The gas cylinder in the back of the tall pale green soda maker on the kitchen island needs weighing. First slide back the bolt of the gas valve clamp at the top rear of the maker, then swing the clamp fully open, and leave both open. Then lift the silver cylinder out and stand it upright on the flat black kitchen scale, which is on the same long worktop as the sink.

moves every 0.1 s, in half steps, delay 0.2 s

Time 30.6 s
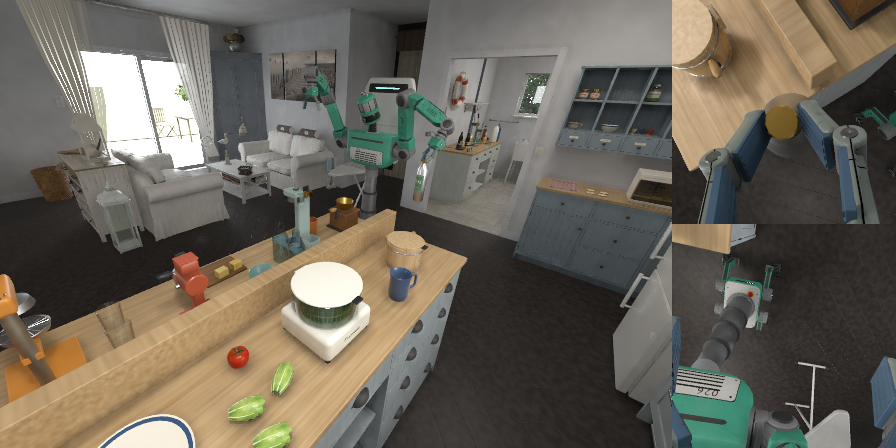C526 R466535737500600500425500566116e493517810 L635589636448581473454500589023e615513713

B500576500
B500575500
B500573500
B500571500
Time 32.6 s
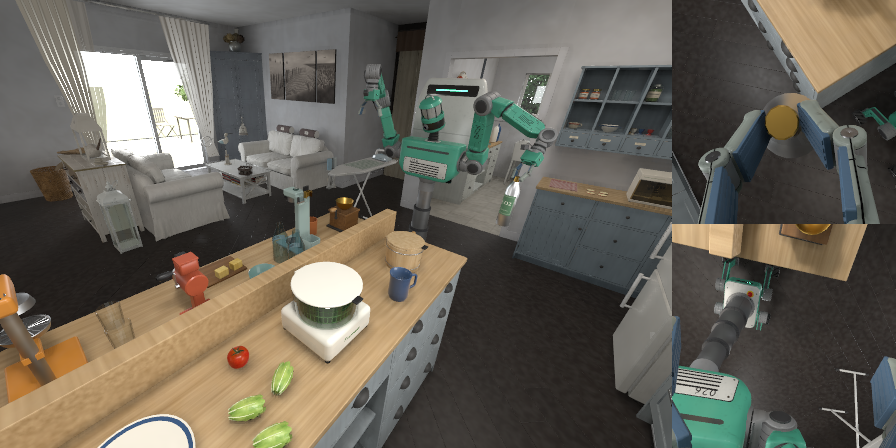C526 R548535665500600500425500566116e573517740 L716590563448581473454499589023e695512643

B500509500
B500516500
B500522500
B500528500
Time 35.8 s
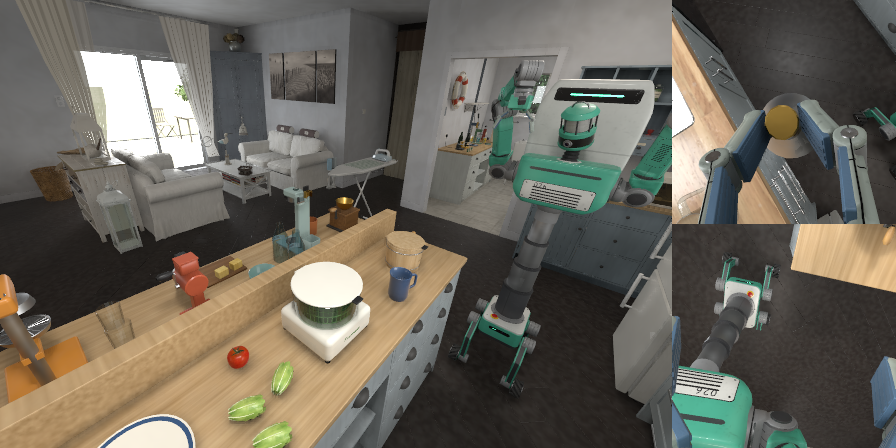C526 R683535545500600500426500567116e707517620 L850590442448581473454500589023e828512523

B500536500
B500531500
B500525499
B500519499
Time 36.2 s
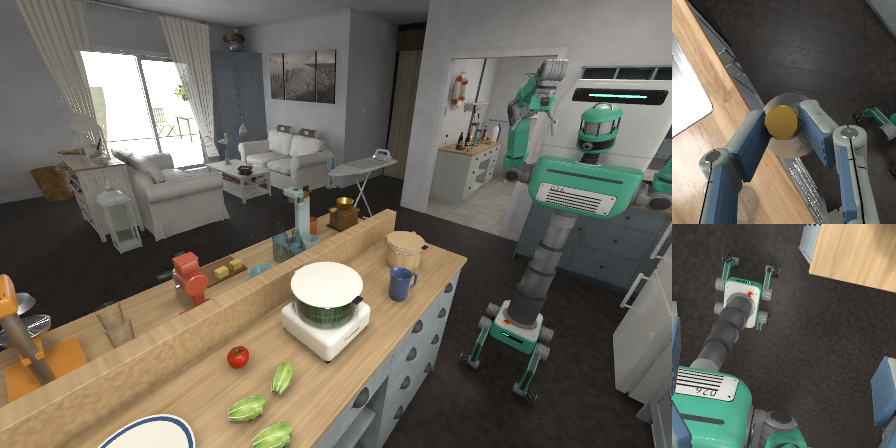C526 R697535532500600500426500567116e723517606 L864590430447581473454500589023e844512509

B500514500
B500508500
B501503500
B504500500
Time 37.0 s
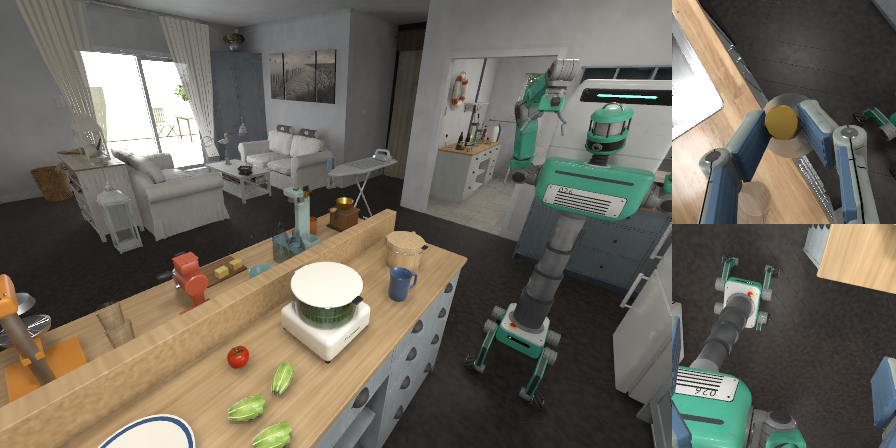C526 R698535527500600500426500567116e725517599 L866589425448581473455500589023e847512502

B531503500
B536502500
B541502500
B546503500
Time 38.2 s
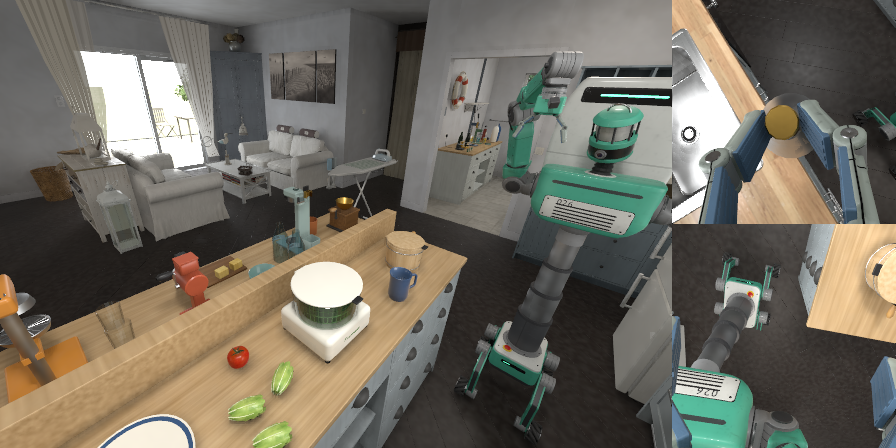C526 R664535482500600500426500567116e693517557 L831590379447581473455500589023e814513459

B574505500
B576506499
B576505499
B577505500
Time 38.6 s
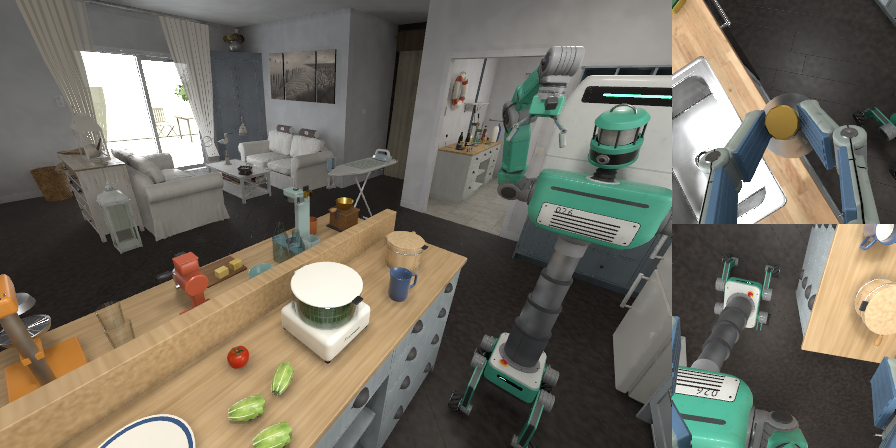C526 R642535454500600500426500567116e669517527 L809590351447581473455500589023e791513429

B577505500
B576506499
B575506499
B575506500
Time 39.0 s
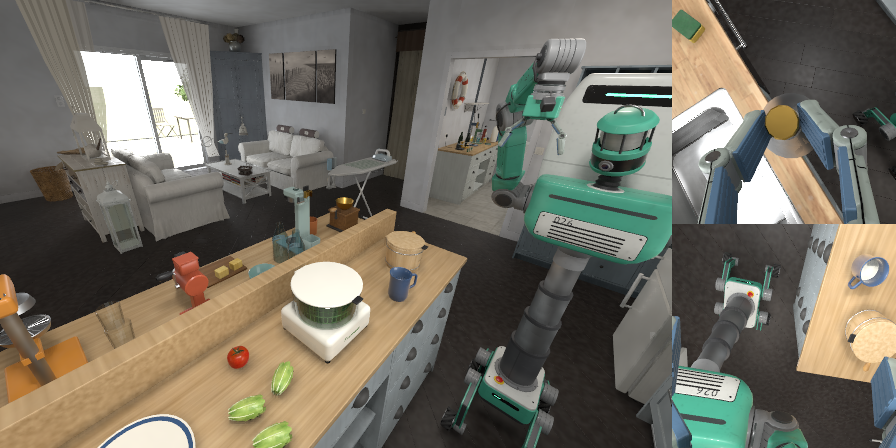C526 R624535432500600500426500567116e654517508 L791590328447581473455500589023e775513410

B573505500
B571505500
B569505499
B566504499
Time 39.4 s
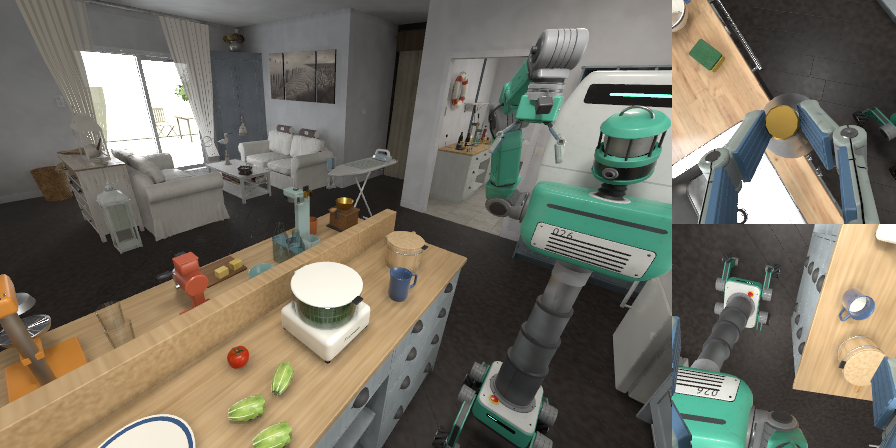C526 R603535404500600500426500567116e630517477 L770590301447581474455500589023e751513379

B563504500
B560504500
B556504499
B552504499
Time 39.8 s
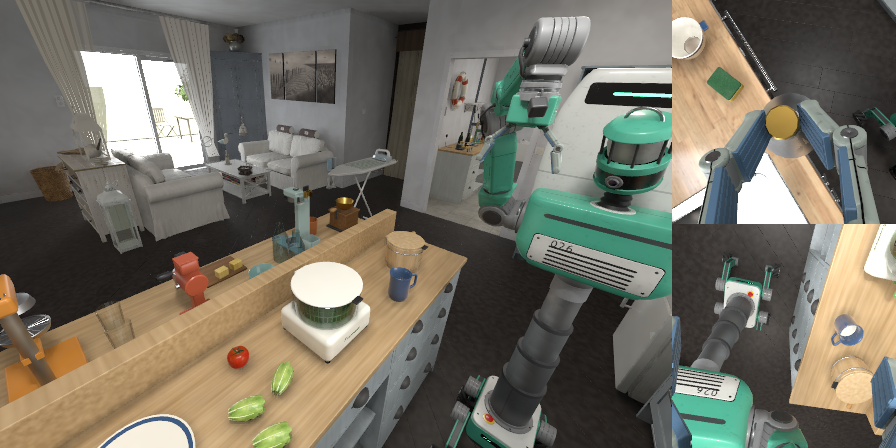C526 R588535385500600500426500568116e617517461 L754590282447581474455500589023e738512363

B548504500
B543503500
B538503500
B533502500
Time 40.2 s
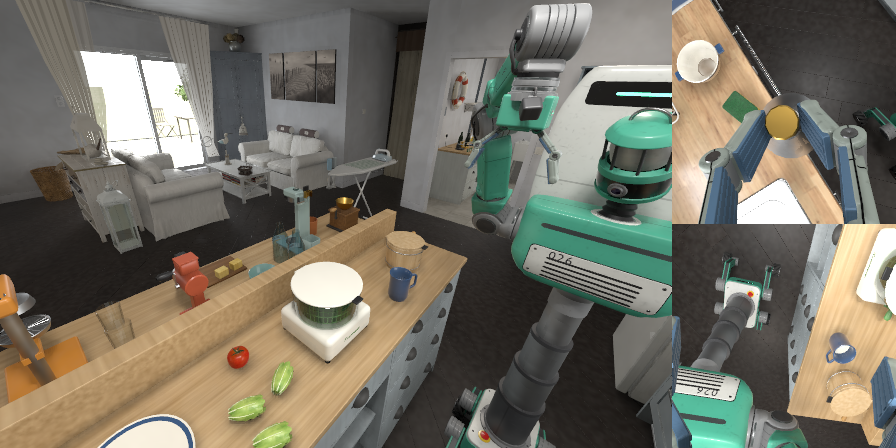C526 R573535367500600500426500568116e601517440 L739590263447581474455500589023e721512341

B528502500
B523501500
B518501500
B512501500
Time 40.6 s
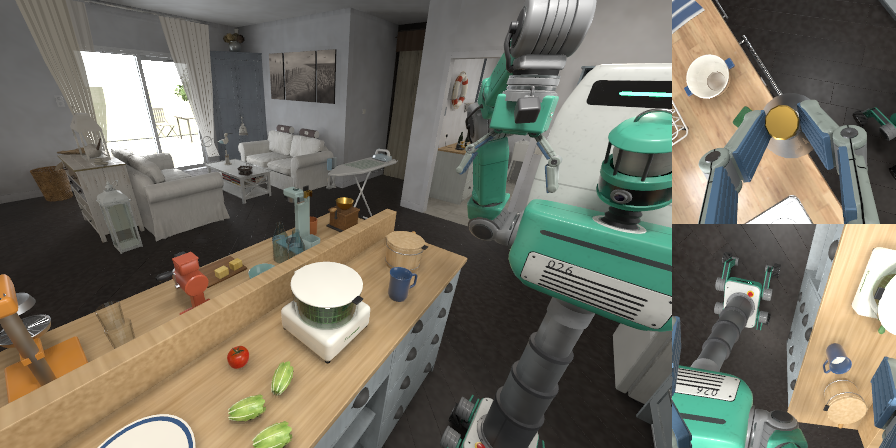C526 R565535357500600500426500568116e593516431 L732590253447581474455500589023e714512332

B506501500
B503500500
B505500500
B509501500
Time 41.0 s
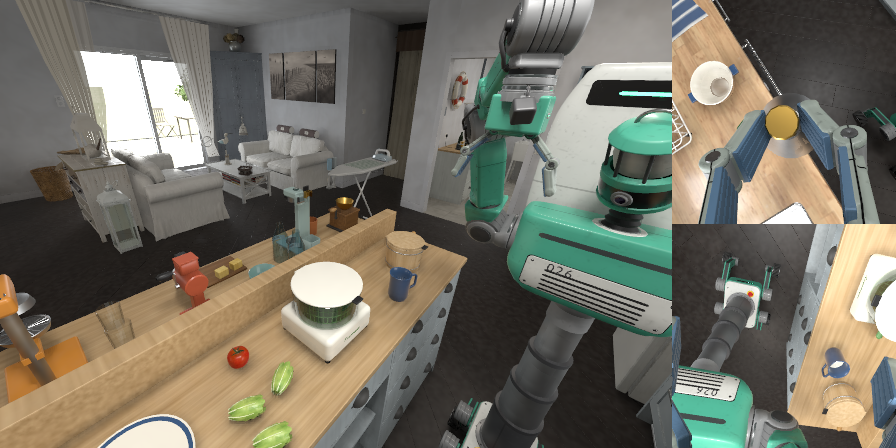C526 R563535355500600500426500568116e591516428 L730590251447581474455500589023e711512329

B515501500
B521501500
B526502500
B531503499
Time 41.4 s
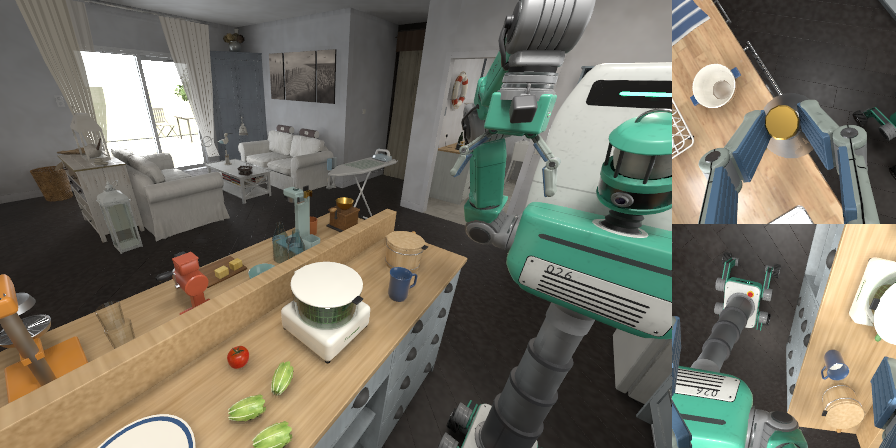C526 R560535351500600500426500568116e587517423 L726590247447581474455500589023e707513324

B537503499
B542502500
B546503500
B550503500
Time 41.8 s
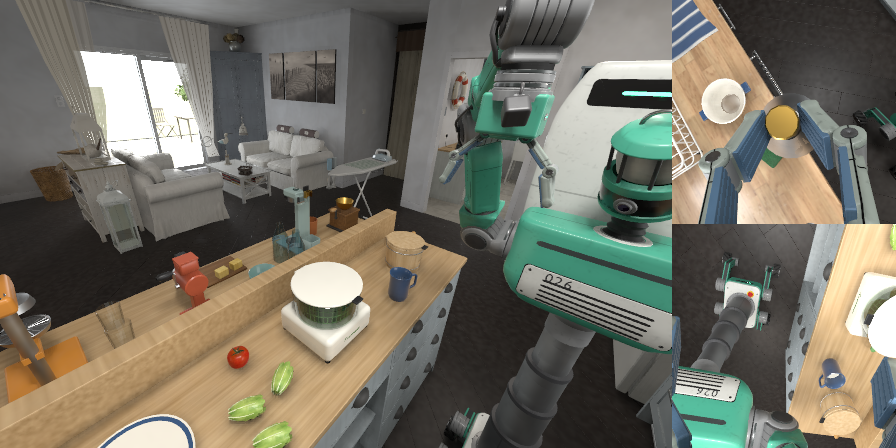C526 R552535341500600500426500568116e581517415 L718590236447581474455500590023e701513316

B553504500
B557504500
B561504500
B565504500
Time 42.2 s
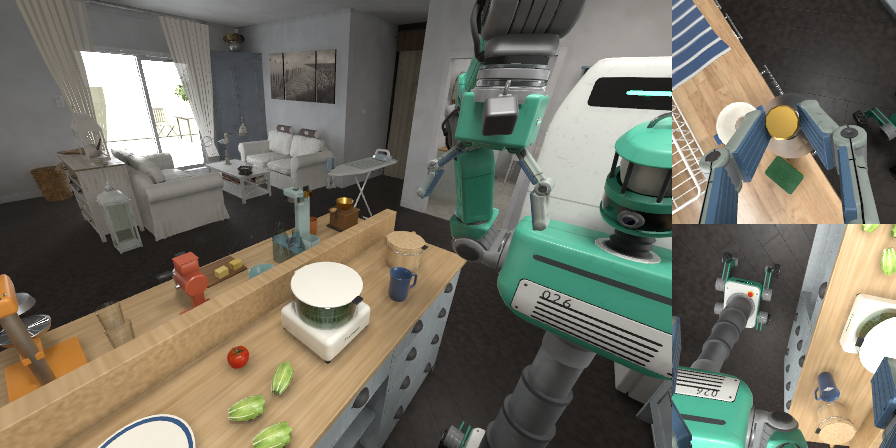C526 R536535321500600500426500568116e564517394 L702590217447581474455500590023e684513295

B568504499
B570505499
B572505500
B573505500
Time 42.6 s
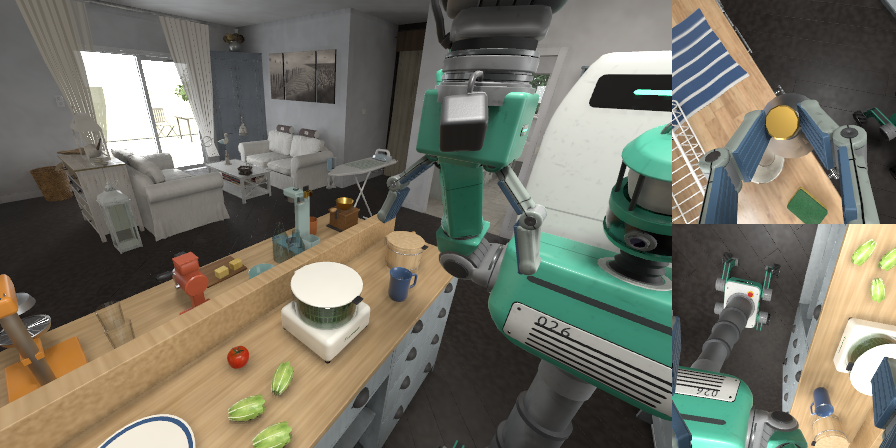C526 R521535302500600500427500568116e551517378 L687590198447581474456500590023e671513279

B575505500
B576505500
B576505499
B577505499
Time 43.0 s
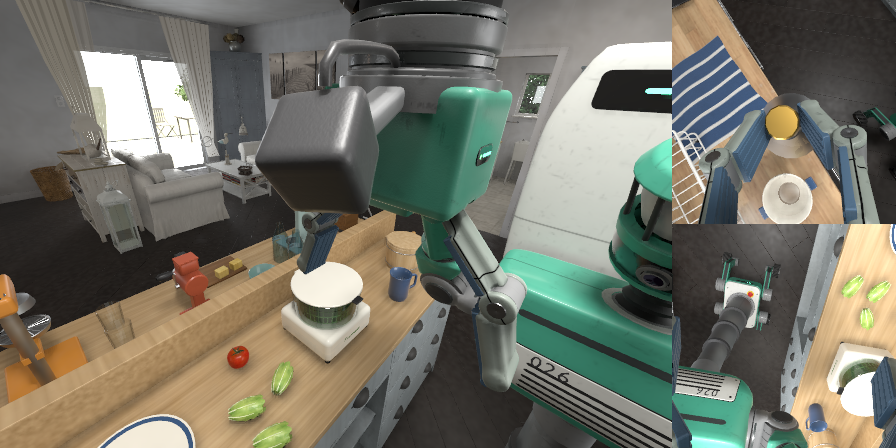C526 R499535275500600500427500568116e526517347 L665590170447581474456500590023e647513248

B577505500
B576505500
B575505500
B573505500
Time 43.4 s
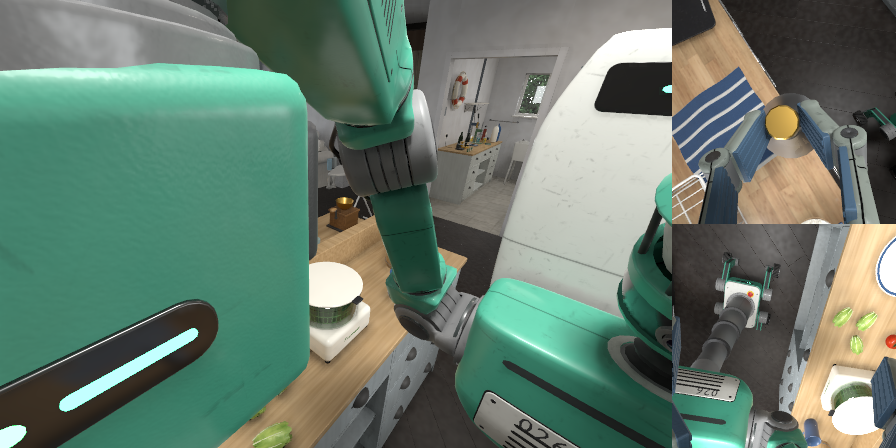C526 R478535249500600500427500568116e506517322 L644590145447581474456500590023e626513223

B572505499
B569505499
B567504500
B564504500
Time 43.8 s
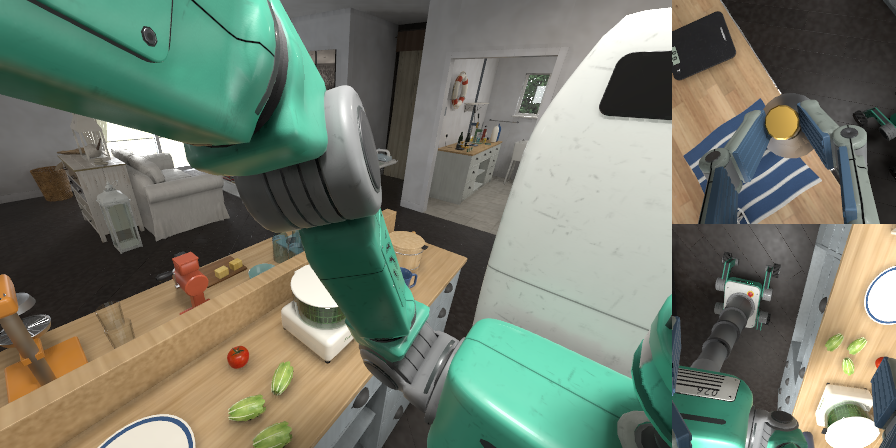C526 R461535229500600500427500568116e491517304 L627590124447581474456500590023e611513205

B561504500
B558504500
B554504500
B550503499
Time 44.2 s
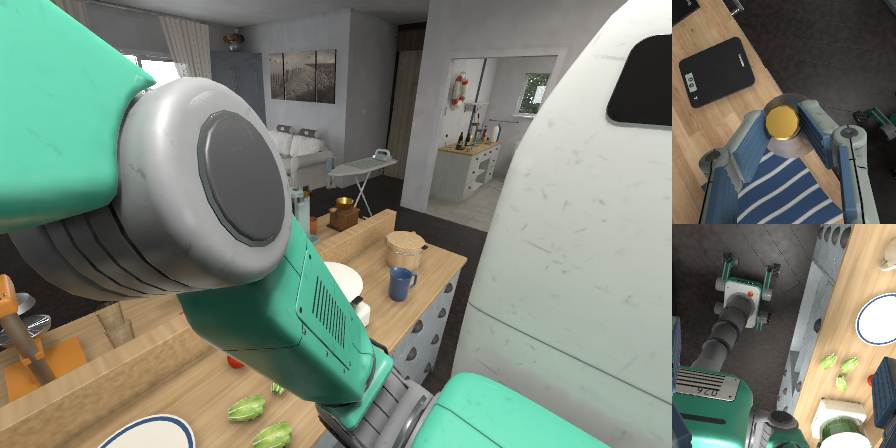C526 R442535205500600500427500568116e470517279 L608590101447581474456500590023e590512179

B546503499
B541503500
B536503500
B531502500
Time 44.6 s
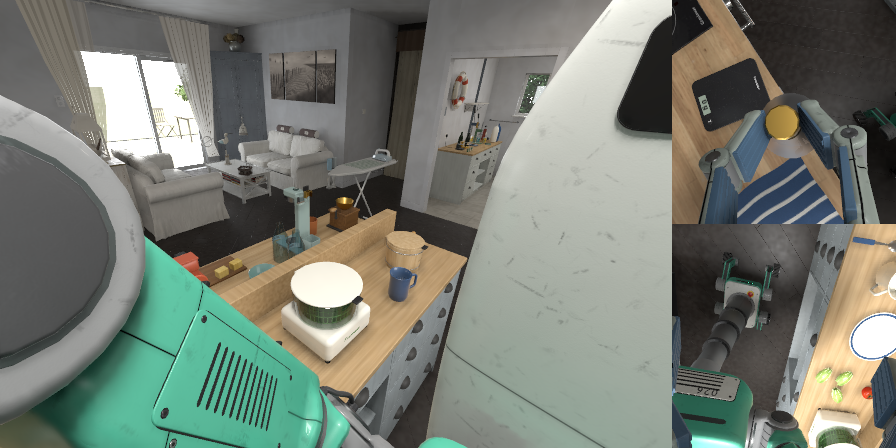C526 R429535190500600500427500568116e458516263 L595590085447581474456500590023e578512164

B526501500
B521501500
B516501500
B510501500
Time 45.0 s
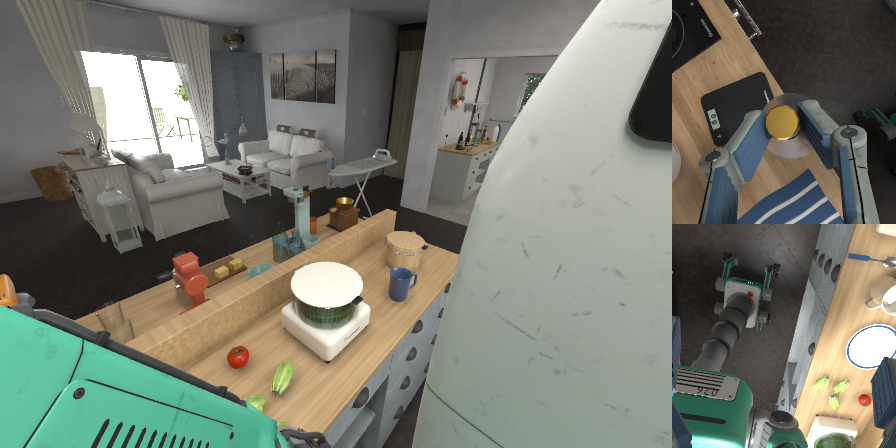C526 R423535182500600500427500568116e452516256 L589590077447581474456500590023e572512156

hold
hold
hold
hold
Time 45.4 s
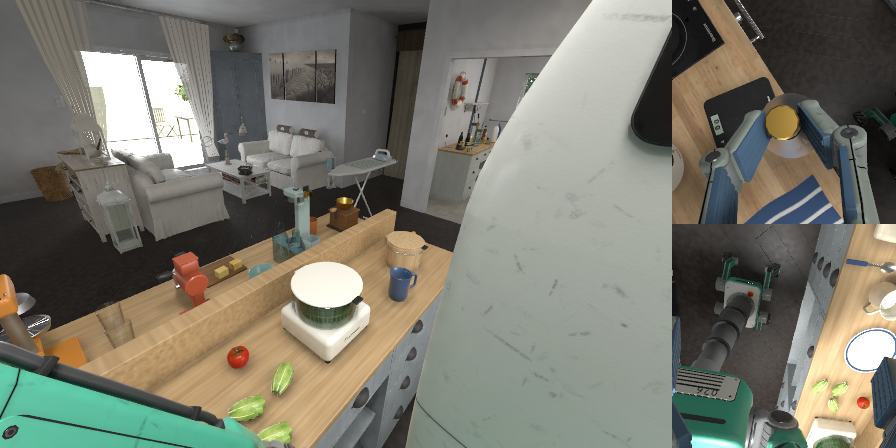C526 R420535179500600500427500568116e449516252 L586590074447581474456500590023e569512153

hold
hold
hold
hold
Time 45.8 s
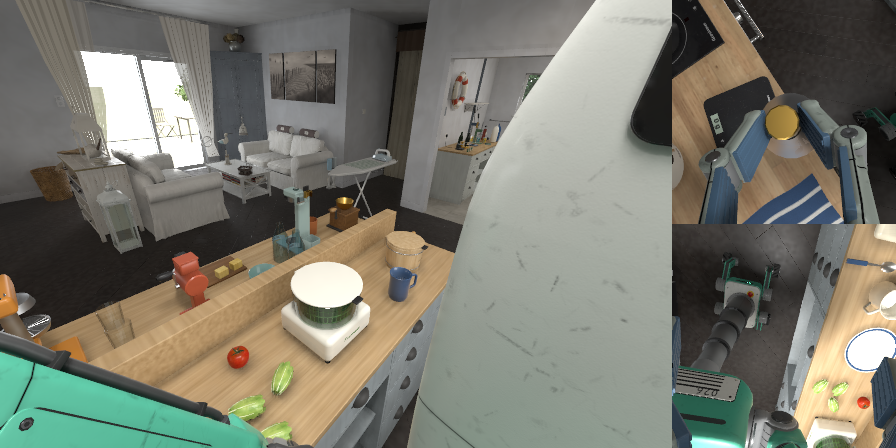C526 R421535179500600500427500568116e449517252 L586590074447581474456500590023e569513153

hold
L500506486500496500500e478518464
L497522462500492500500e471530439
L496542435500488500500e485534425
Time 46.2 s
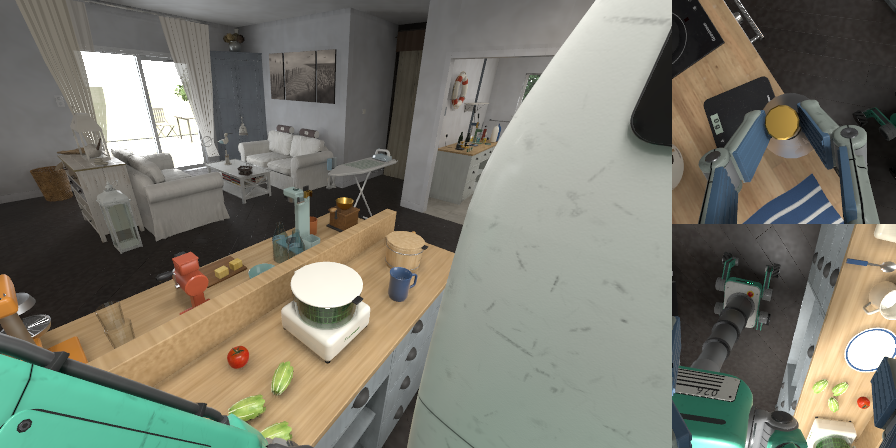C526 R421535180500600500427500568116e449517252 L587590073447581474455500589023e567514150

L498550420499486502500e502534425
L502554417499484502500
L501550419497482501500
L500548421498482499500
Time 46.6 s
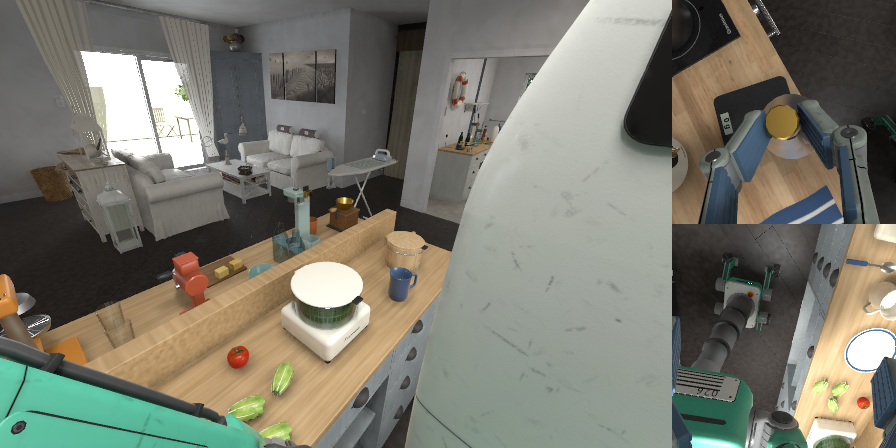C526 R420535179500600500427500568116e449517252 L586600059449581470448500586023e566519139

L498548420500484500500e516542433
L495550417499484502500
L495550417497484501500
L497556433497486501500
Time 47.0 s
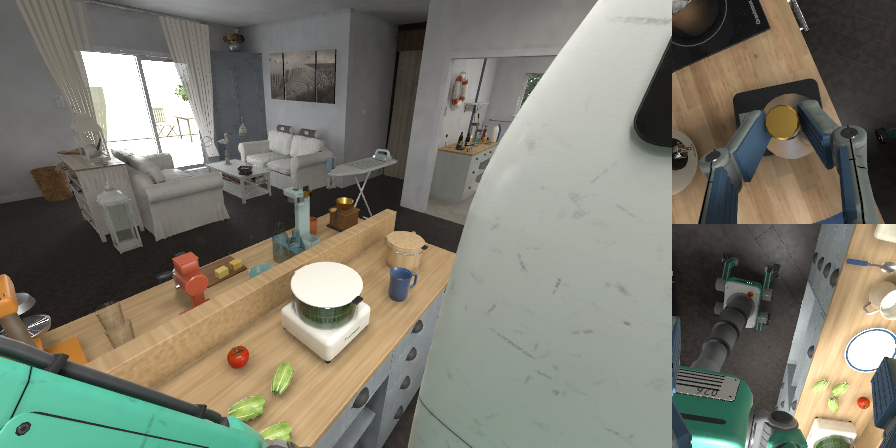C526 R421535179500600500427500568116e449517253 L586615038454581464437500578023e569530121

L498558453499488502500
L499556480e503544459
L500548500
L501540510
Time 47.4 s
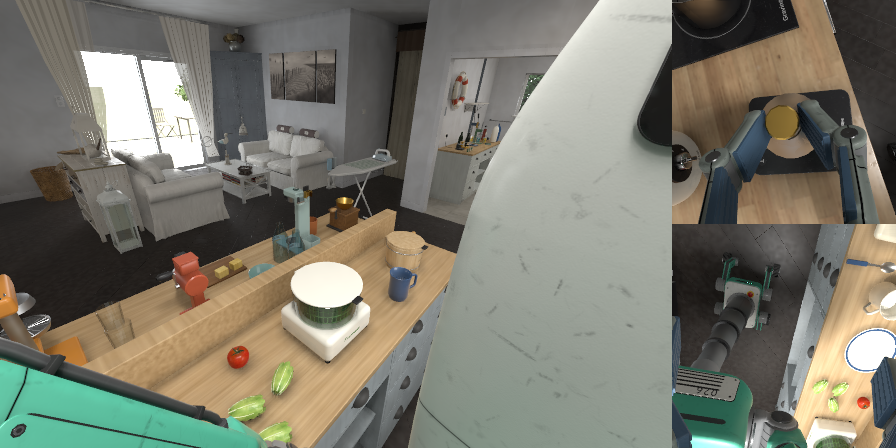C526 R421535179500600500427500568116e449516253 L585629026457581460431499573023e570540111

L501530510
L500518507
L501510506
hold
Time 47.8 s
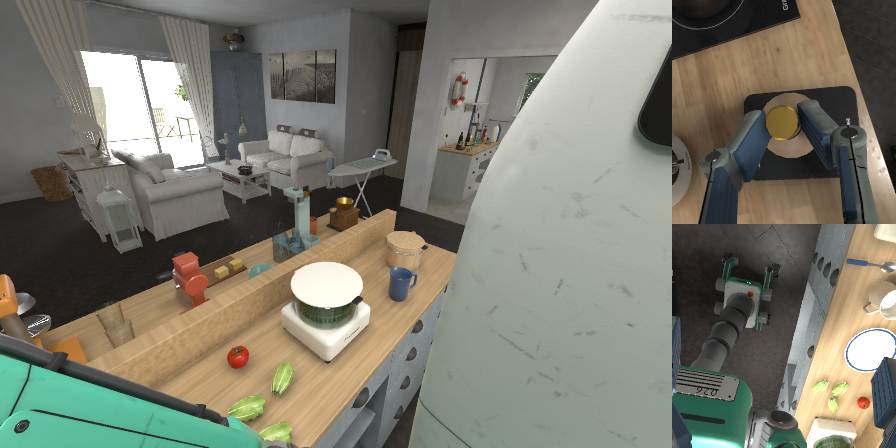C526 R421535180500600500427500568116e449516253 L585638027457581460431500573023e571543108

L502498508
hold
hold
L501502503501500498532
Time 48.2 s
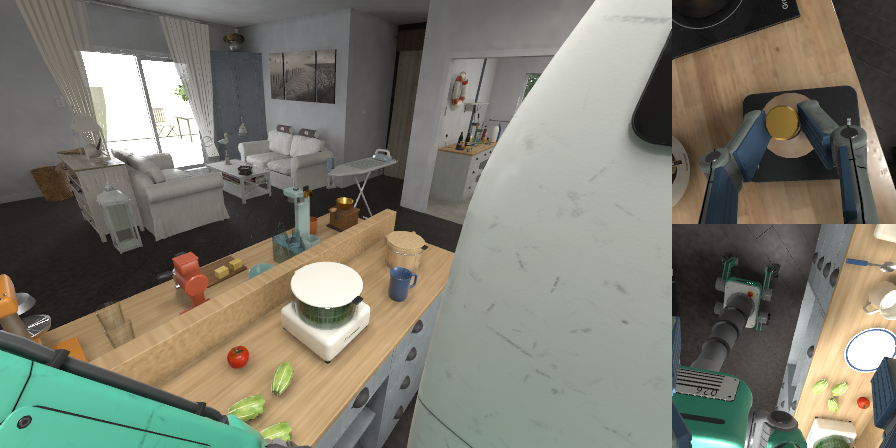C526 R421535180500600500427500568116e449516253 L585638027457580459431500573023e572543107

hold
hold
hold
hold
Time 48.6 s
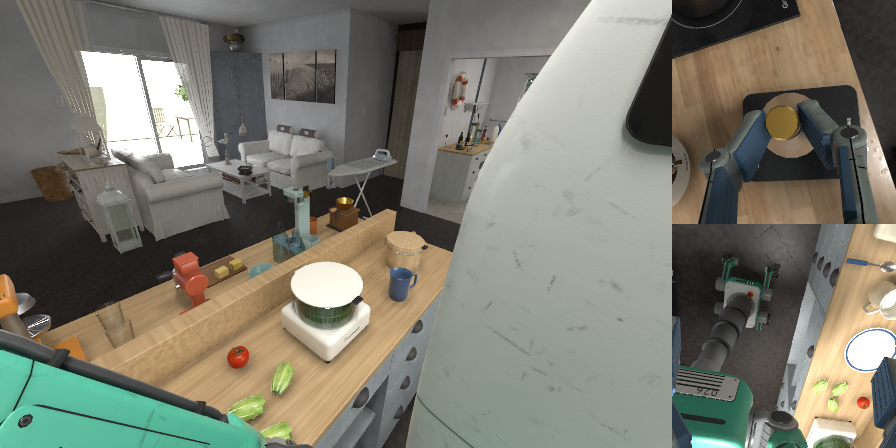C526 R421535180500600500427500568116e449516253 L585638027457581459431500573023e572544107

hold
L501492506500500500507
L508478513
L516460523500500500511
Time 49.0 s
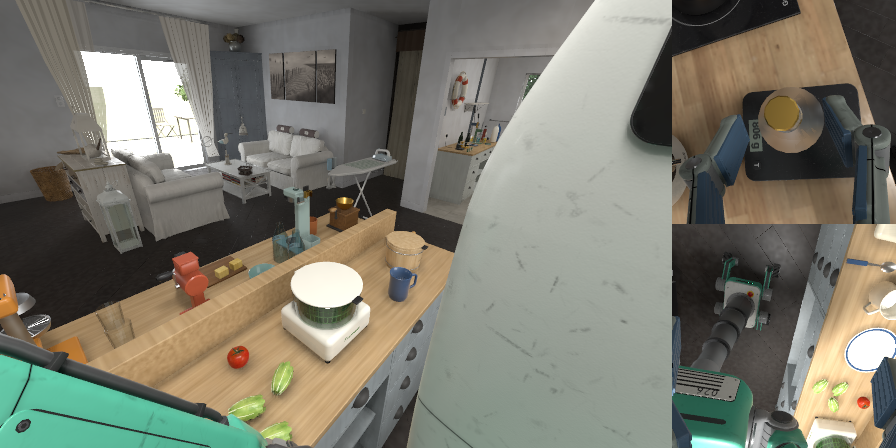C526 R421535180500600500427500568116e449517252 L586639027457581460431500573062e572544107

L519446532
L515440542500500500518e492468530
L504436555e481460543
L490438565500500500514e475456551
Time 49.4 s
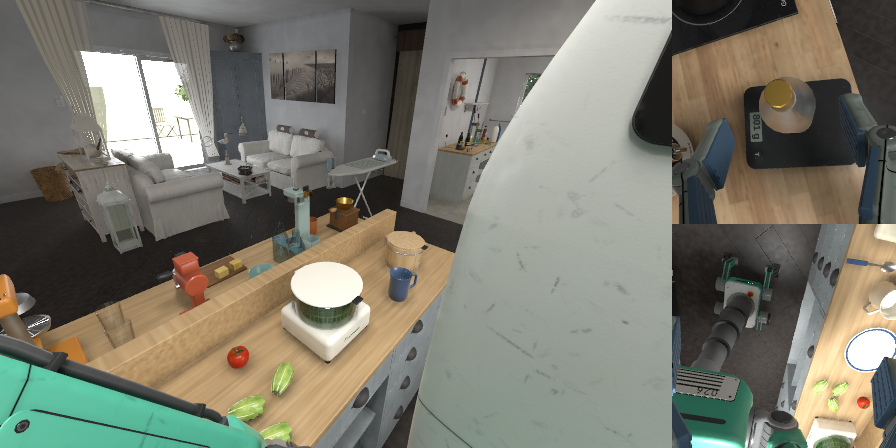C526 R421535180500600500427500568116e449517253 L589630033457581459431500573086e572537112

L483448561e476462547
L485462548e481476535
L492478526e489490517
Le496500502
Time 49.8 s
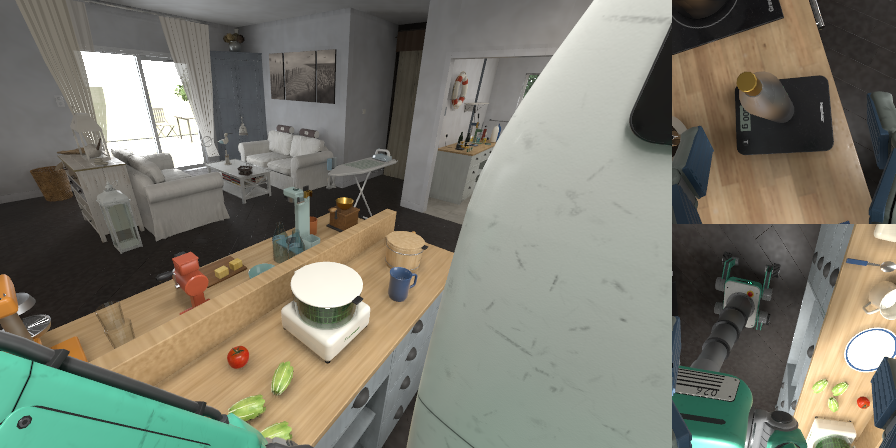C526 R421535180500600500427500568116e449516253 L587620043457581459431500572100e568530121

hold
hold
hold
hold
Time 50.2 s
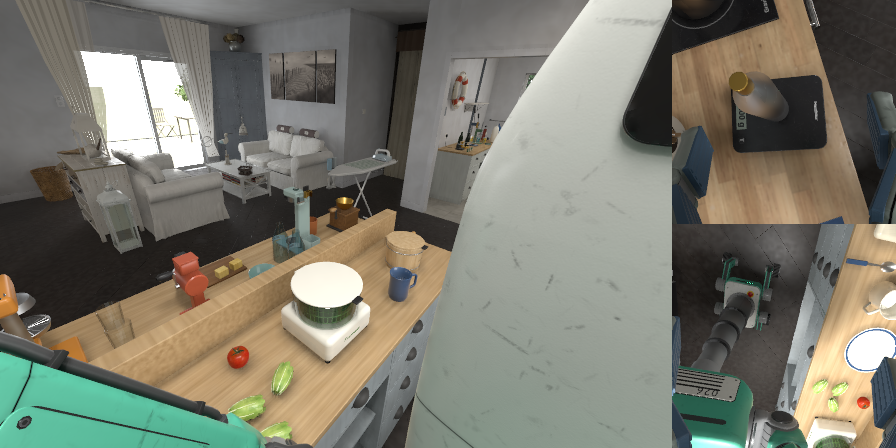C526 R421535180500600500427500568116e449517252 L586619045457581459431500572100e567528124

hold
hold
hold
hold
hold
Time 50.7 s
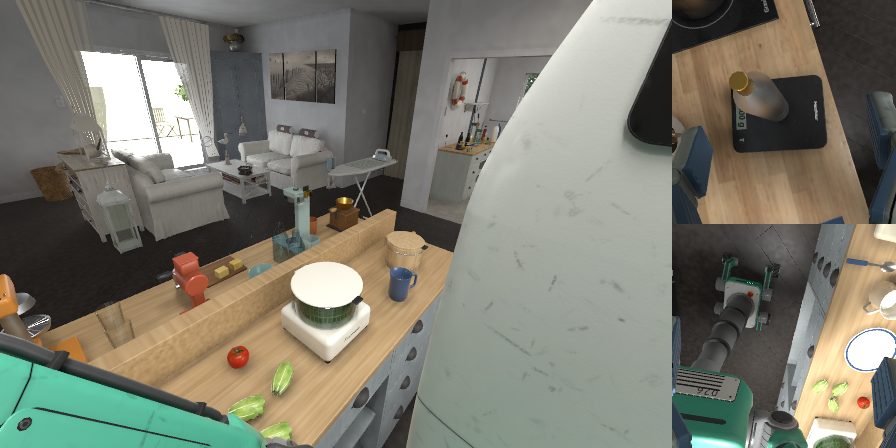C526 R421535180500600500427500568116e449517252 L586619045457581460431500573100e567528124

hold
hold
hold
hold
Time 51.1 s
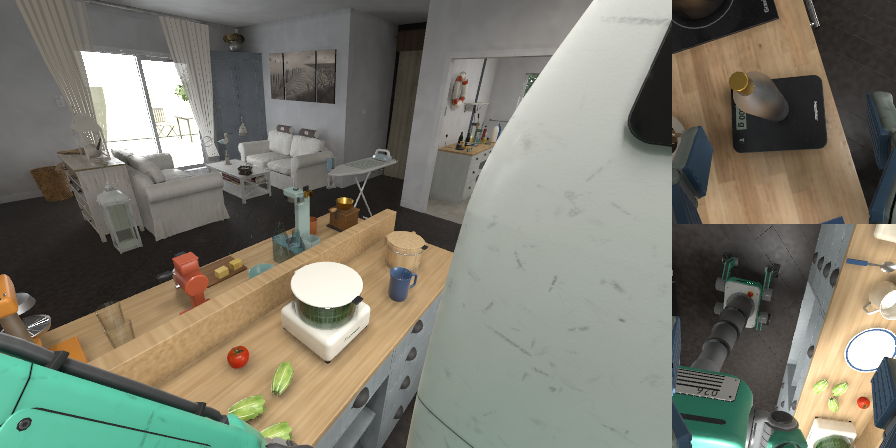C526 R421535180500600500427500568116e449517252 L586619045457581460431500573100e567528124

hold
hold
hold
hold
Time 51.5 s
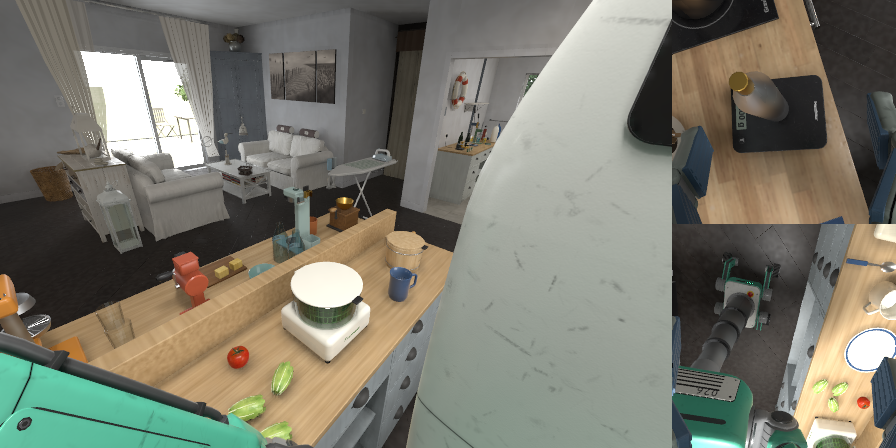C526 R421535180500600500427500568116e449517252 L586619045457581460431500573100e567528124

done
